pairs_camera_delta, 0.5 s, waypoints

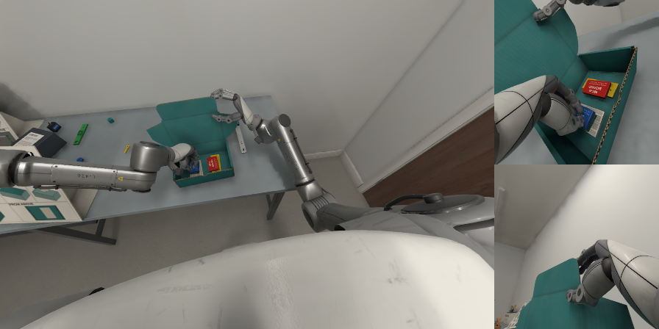R -123 -206 613, -100 2 8, -6 -87 -50, 43, tips 14 21 134, 25 80 136, 6 81 135, -11 81 131. L -230 4 705, 0 53 85, -37 79 -49, 6, tips 17 -40 133, 24 -60 134, 7 -64 134, -11 -65 131. Base. Head -13 58. Camera 649, 0 -53 -85

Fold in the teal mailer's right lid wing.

R: position x=+1 y=+5 z=-3 rotation rx=+15.4 ry=-6.3 rz=-1.9 grip=-20 thumb thumb_x=+0 thumb_y=+9 thumb_z=-1 index index_x=+0 index_y=-6 index_z=-1 middle middle_x=+0 middle_y=-3 middle_z=+0 ring ring_x=+0 ring_y=-6 ring_z=+0 | L: position x=+0 y=+4 z=+6 rotation rx=+0.0 ry=+0.0 rz=-0.1 grip=-6 thumb thumb_x=+0 thumb_y=-5 thumb_z=-1 index index_x=+0 index_y=+0 index_z=+0 middle middle_x=+0 middle_y=+1 middle_z=+0 | base forward=+0 left=+0 turn_left=+0.0
